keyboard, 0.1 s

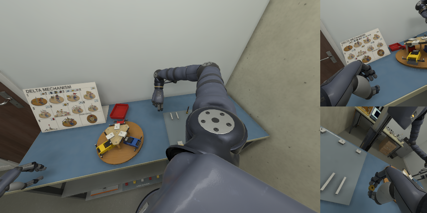R 2 546 518, 0 100 1, -7 1 -100, 12, tips 15 34 124, 24 61 126, 7 61 125, -10 42 57, -22 41 51. L -545 561 120, 27 88 38, 19 34 -92, 20, tips 15 -30 124, 21 -64 126, 4 -64 125, -12 -65 122, -27 -67 110. Base. Head -55 46. Camera 662, 0 72 70, 100 0 0

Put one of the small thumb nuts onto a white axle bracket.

R> a20 r5 s12 q2 x12 L> x1
